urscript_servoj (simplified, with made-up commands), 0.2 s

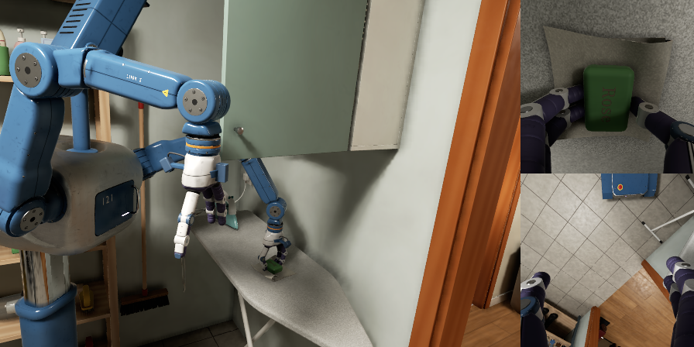R joints 163 0 82 0 -80 -90, 543 -225 1325, 0 0 -100, 0 100 0, 126, tips 0 -75 146, 12 74 147, -12 74 147. L joints 120 34 85 -30 -33 51, 534 436 907, -1 0 -100, -56 -83 1, 45, tips 0 32 145, 12 -31 146, -12 -31 147. Torso joints 831. Camera 800 -769 1601, -26 93 -26, 96 29 7
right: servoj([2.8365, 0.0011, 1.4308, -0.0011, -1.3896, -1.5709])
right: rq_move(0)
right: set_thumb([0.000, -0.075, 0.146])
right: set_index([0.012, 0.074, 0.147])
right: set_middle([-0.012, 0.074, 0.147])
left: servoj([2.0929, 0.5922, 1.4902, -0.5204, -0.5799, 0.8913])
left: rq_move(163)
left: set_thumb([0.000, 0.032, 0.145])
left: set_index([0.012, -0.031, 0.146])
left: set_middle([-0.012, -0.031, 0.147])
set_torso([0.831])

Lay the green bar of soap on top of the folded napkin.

left: servoj([2.0986, 0.6021, 1.5068, -0.5431, -0.5700, 0.9064])
left: rq_move(194)
left: set_thumb([0.000, 0.020, 0.143])
left: set_index([0.012, -0.022, 0.144])
left: set_middle([-0.012, -0.022, 0.145])
